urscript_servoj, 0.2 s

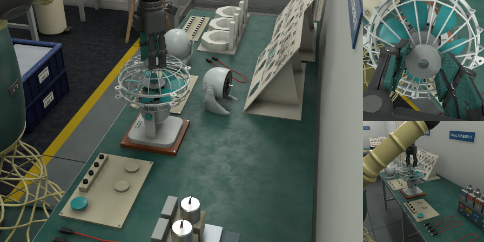R joints 131 20 66 108 126 74 42, 606 73 267, 0 -1 -100, 54 -84 1, 49. Torso joints 532. Base. Camera 858 -1042 844, -13 81 -57, 99 15 -1
servoj([2.2942, 0.3474, 1.1603, 1.8907, 2.1946, 1.2932, 0.7370])
rq_move(143)
set_torso([0.532])
set_base([0.000, 0.000, 0.0000])

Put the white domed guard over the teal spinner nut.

servoj([2.2880, 0.3459, 1.1539, 1.8978, 2.1862, 1.2812, 0.7424])
rq_move(165)
